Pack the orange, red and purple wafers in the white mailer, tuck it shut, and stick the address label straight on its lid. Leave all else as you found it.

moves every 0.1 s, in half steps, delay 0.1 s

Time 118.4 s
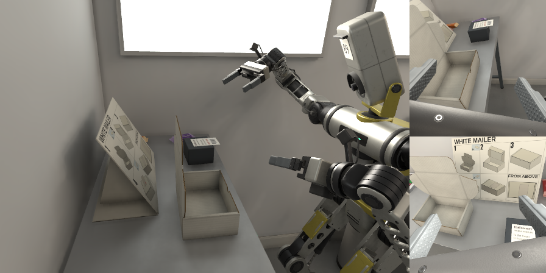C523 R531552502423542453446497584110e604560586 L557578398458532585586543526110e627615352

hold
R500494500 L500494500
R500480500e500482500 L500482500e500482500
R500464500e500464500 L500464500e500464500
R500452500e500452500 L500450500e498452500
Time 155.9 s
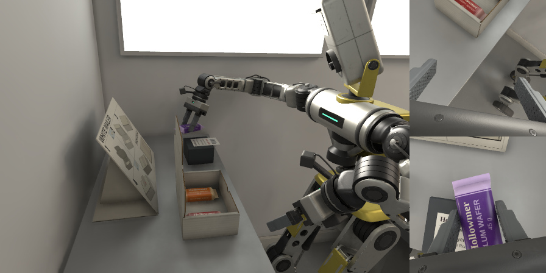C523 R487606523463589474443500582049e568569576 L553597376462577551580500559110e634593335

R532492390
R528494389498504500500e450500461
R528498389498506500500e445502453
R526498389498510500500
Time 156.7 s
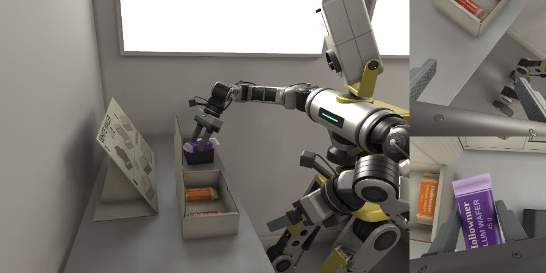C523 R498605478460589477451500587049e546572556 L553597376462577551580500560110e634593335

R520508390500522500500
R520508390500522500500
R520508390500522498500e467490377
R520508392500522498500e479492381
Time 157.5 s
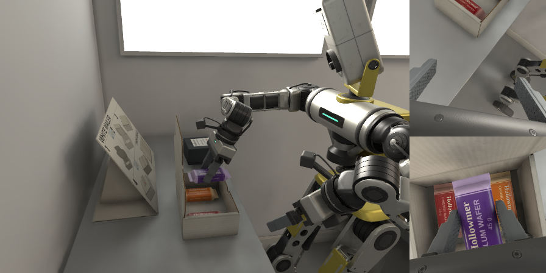C523 R506608432457590492481500598049e532571509 L553597376462577551580500560110e634592335

hold
hold
hold
R484512497
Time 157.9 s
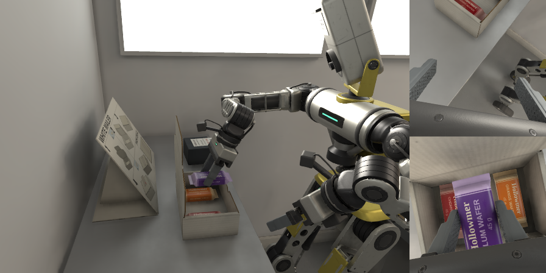C523 R506608429457590492482500598049e532571505 L553597376462577551580500559110e634592335

R468528495
R470546495
R484558497
R494564499
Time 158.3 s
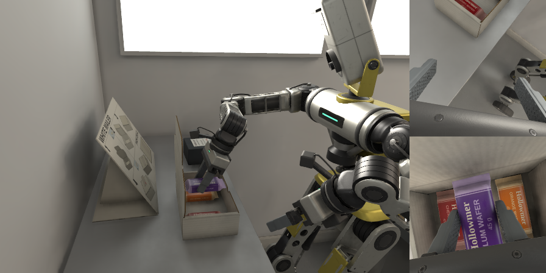C523 R502614429457590492482500598049e532574504 L552597376462577551580500560110e634592335

R498564502
R500556502
R500546500
R500538500
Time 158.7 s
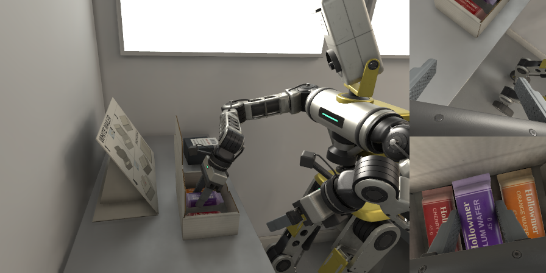C523 R501628429457590492482500598049e533580504 L553597376462577551580500560110e634592335

R500530500
R502518500
hold
R500500500
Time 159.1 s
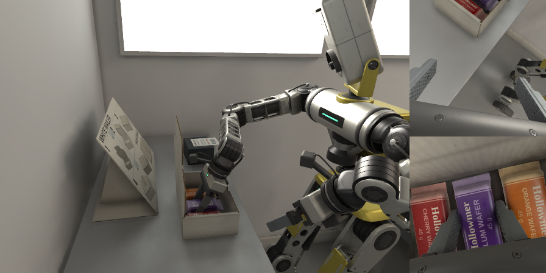C523 R501633429457590492482500598049e534583504 L553597376462577551580500560110e634592335

hold
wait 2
R500500500500502500510 L476486508502506502460
R500494500500502500505 L450472518502510502460e430494497
R500472500 L427458525503516505460e389510510
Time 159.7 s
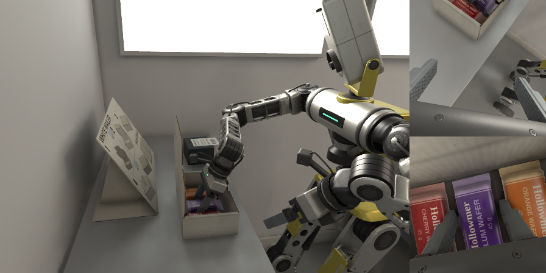C523 R501633429457590492482500598059e534583504 L551596377462576553581500558108e632592334

R500444500 L414452531505520507463e368512525
R500418500 L407446534505520507500
R500402502500498500500 L407444535503520507500
R498394512500492498500 L405446535503520509500
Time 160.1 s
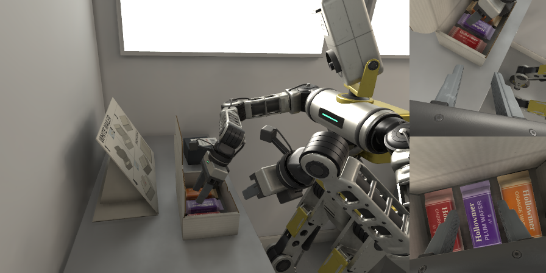C523 R501623429457590492483500599054e533578504 L534587383467573560588501547040e606592339

R498398524502484498500 L405446535505520509500
R496416538502474498500 L405446535505520507500
R496434550502464498500 L407446534505520507500
R495444556502462498500 L408448532505520509500
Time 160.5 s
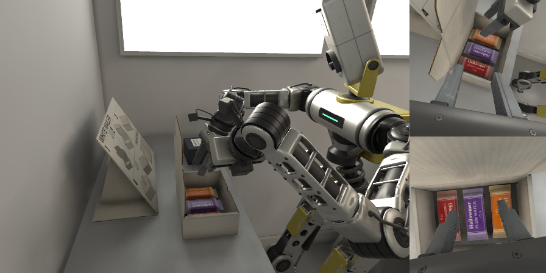C523 R500600435459590487468499595054e531568510 L512574392475570567595504531040e583583349

R495448558504462499500 L412450528505518509500
R495450556505462497500 L429460523503514507500
R495452556505460497500 L451472516503510505500
R494454552503460496500 L472486508
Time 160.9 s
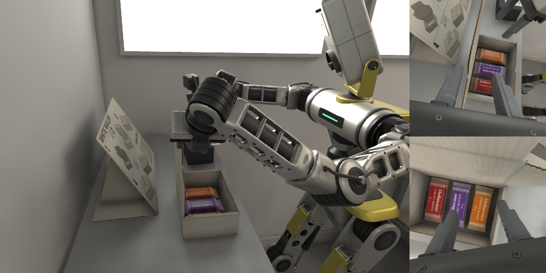C523 R500589447465591478443498582054e532564524 L496564398482567572598508518040e568567363

R490460547503462496500
R487468542504462499500
R485472540504460499500
R482478536505460497500
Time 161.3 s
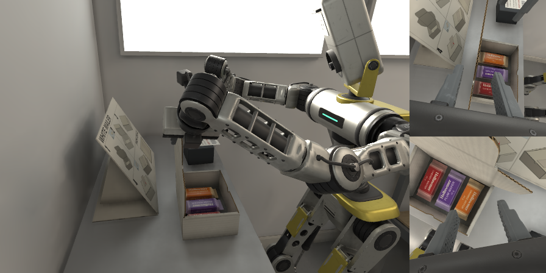C523 R498581457474592472422497562054e534561533 L493563398482567572598509517040e565562367

R478484533505462497500
R475490526502462498500
R474496524502462498500
R472502520504462499500
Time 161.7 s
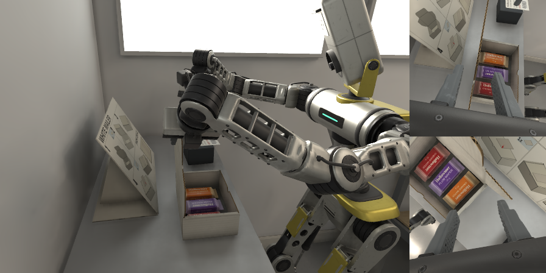C523 R493578463485593468407498537054e535560535 L493563398481566572598509517040e566563367

R469506517504460499500
R467508515502460498500
R467510515502462498500
R469510513504462499500
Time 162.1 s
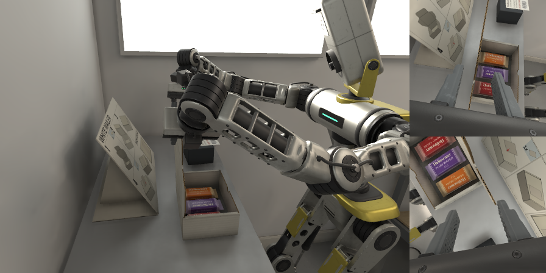C523 R486579467496594467400499509054e534559532 L493563398481566572598509517040e566563367

R469510513504464499500
R474506512502470498500
R482504509502480500500
R491502505502490500500
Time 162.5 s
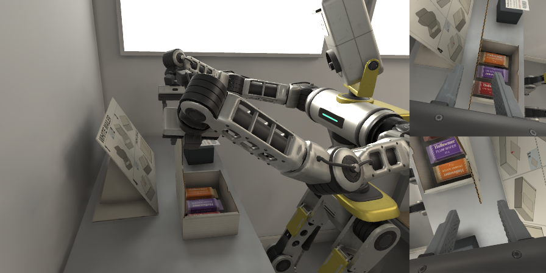C523 R481581470504595469401500487054e533557525 L493563398481566572598509517040e566563367

R498502502
hold
hold
R501520494 L495514515
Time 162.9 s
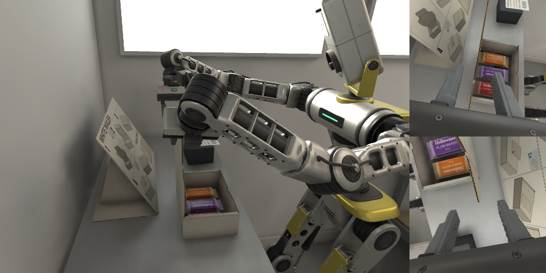C523 R480581470506595470402500483054e533557524 L493563398481566572598509517040e566563367

R502540486 L491528531
R503554482 L487538540
R503552482 L490536539
R503548484 L490534537
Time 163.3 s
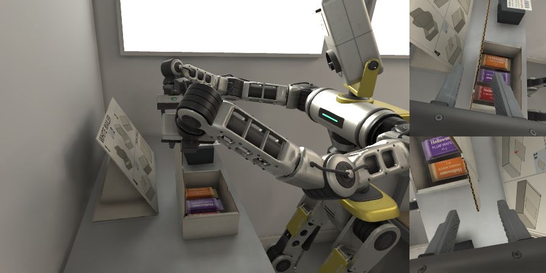C523 R480590468506595470401500483054e532561524 L491569405481566572598509517040e565567368

R502540488 L491530531
R501526492 L495518519
hold
L500500500
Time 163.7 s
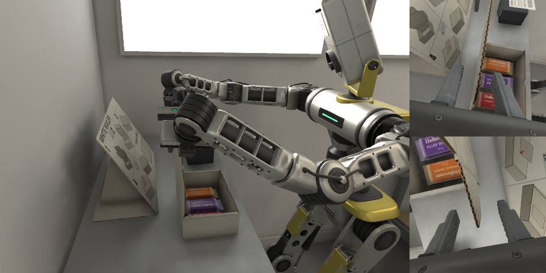C523 R481597465506595470401500483054e532565524 L490574410481567572598509517040e564571370

hold
hold
hold
R500498500500500500460 L502500500500500500460
R500500500500500500460
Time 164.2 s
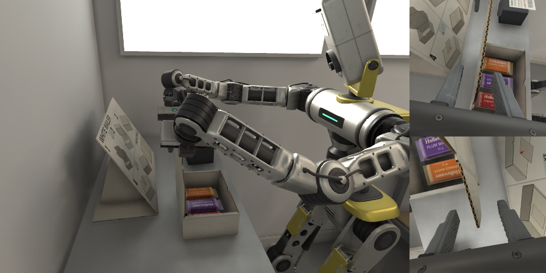C523 R481597465505595470401500483054e532565524 L490574410481566572598509517040e564571370

R500500500500498500460 L502500500
L502500500
R500500500500500500460 L504500501
R500500500500500500481 L504500501500500502500
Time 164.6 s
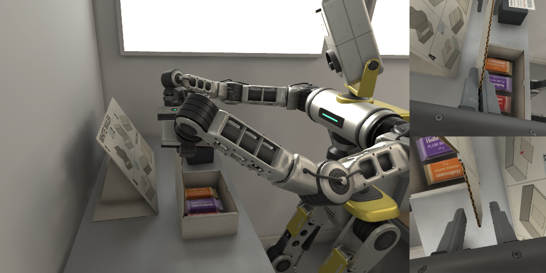C523 R481597465506595470402500482034e532565524 L490574410481567572598508517002e564571370

L504500501498500510500
R500500500500500500500 L504500501497500520500
L508502501493500529500
L508502501492500535500
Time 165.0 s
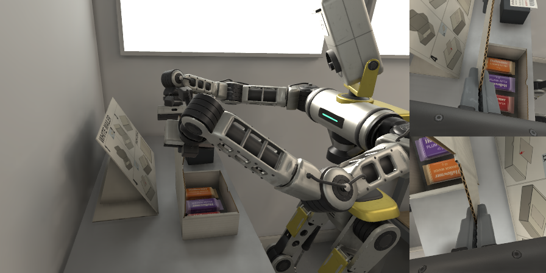C523 R481596465505595470402500482002e532565524 L491574410477566572597515517002e566575367

L508504501492500537500
L508504501492500539500
L508506501492500539500
L508506501492500539500
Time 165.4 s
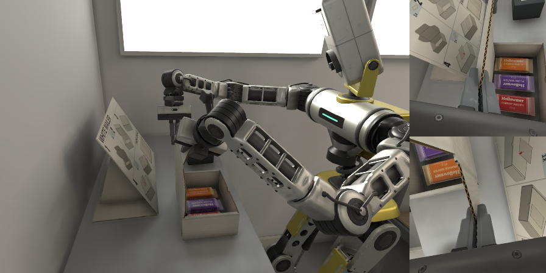C523 R481596465505595470402499482002e532565525 L493574411460561568590541516002e572584361

L508506501492500537500
L508508501492500537500
L506508501492500537500
L506508501492502537500
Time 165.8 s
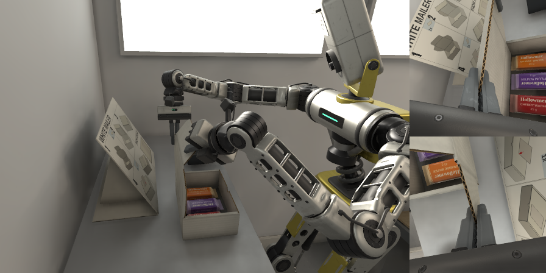C523 R481596465504595469402499482002e532565525 L495575411446552566577562514002e580592356

L504510501492502537500e533544497
L504510501494500538500
L504510501494500538500
L504510501494500538500
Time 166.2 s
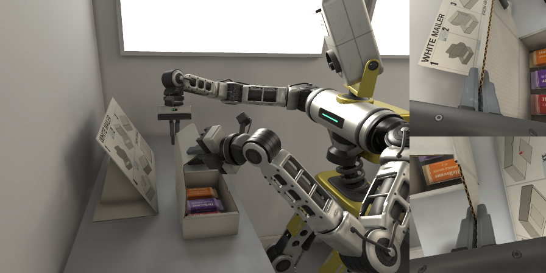C523 R481596465505595470402499482002e532565525 L496577411432536563554584510002e587601355

L504512501492502537500
L502512500492502535500
L502512500494500536500
L502512500494500536500
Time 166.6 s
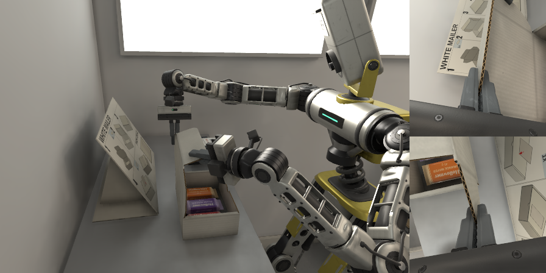C523 R481596465505595470402499482002e532565525 L497579411424519562528596505002e595608355

L500514500494500536500
L500512500493500531500
L498508500498500510500
L498502500502500486500
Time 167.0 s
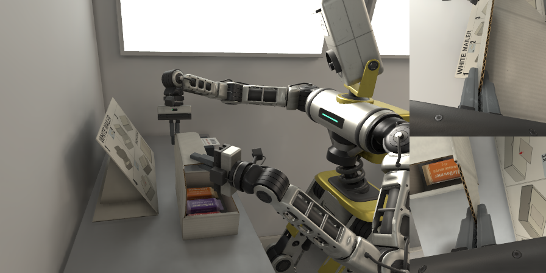C523 R481596465505595469402499482002e532565525 L498580411421501561502600500002e601614357

L498498500505502470500
L498496500506502464500
L498494500506500462500
L496494499508500461500
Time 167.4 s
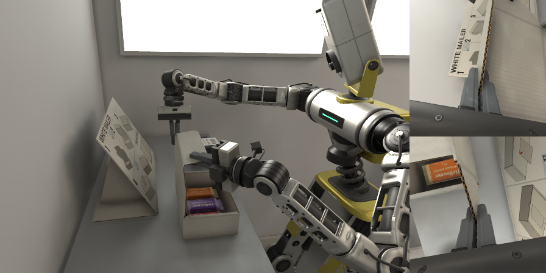C523 R481596465505595470402499482002e532565525 L497580411422510562515599503002e597611355

L496494499508500463500
L496494499506500462500
L496494499506500462500
L496494499506500464500
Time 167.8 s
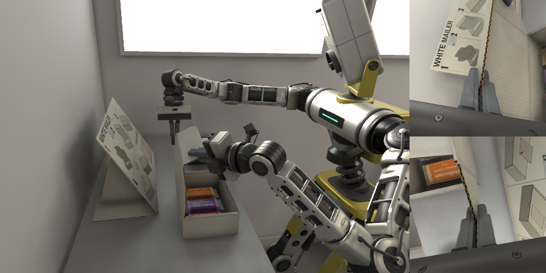C523 R481596465505595470402500482002e532565524 L497578411428530563545589508002e590603354

L496496499505500472500
L496498499503500482500
L498500500502500490500
hold
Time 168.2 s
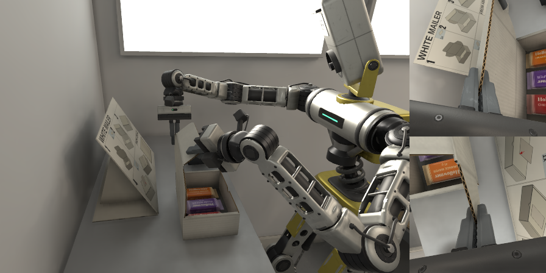C523 R481596465505595470402500482002e532565524 L496576411436542564562578511002e585597355

hold
L500502500500500500538
hold
hold
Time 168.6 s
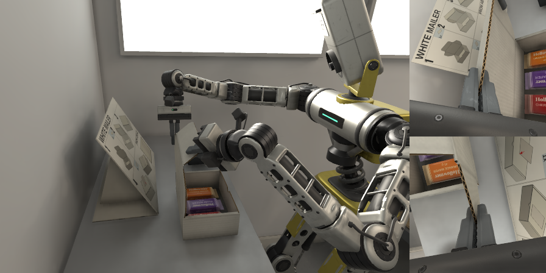C523 R481596465505595470402500482002e532565524 L496576411437543564563576511004e584596355

hold
L502494498
L511484484501500492500
L524470467503500484500
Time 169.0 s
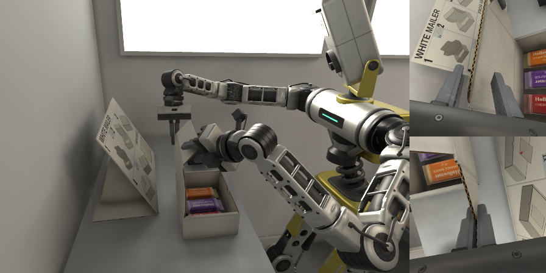C523 R481596465505595470402500482002e532565524 L496577411437543564564576511040e584597355

L532460455504500476500e499466484
L532460451505500472500
L520476455499498469500
L507496459491494468500
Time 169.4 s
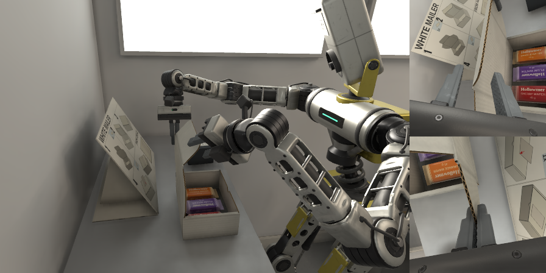C523 R481596465505595470402500482002e532565524 L502569402444551565575565513040e584590351

L496510465485494467500
L489518470483492467500
L486522473483492467500
L486522473483492469500
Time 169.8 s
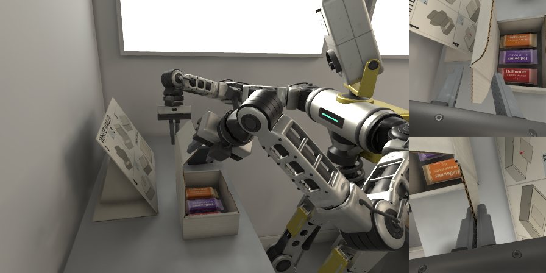C523 R481596465505595470402500482002e532565524 L502570395454566559586549512040e579580351

L486522473483492469500
L486522473483492469500
L488520474483492469500
Re500500502 L488520472483492469500e473446530
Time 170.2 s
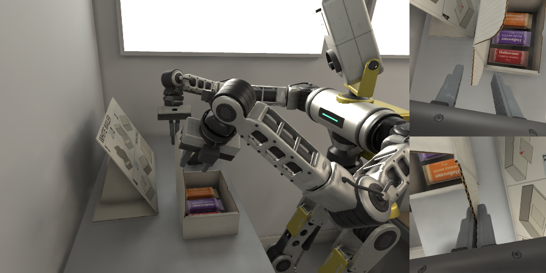C523 R481596465505595470402500482002e532565524 L499575389471584546596526512040e573570356

L488524474483492469500e472448538
L487530478484492471500e468456545
L489542490487494478500
L494552501492496487500
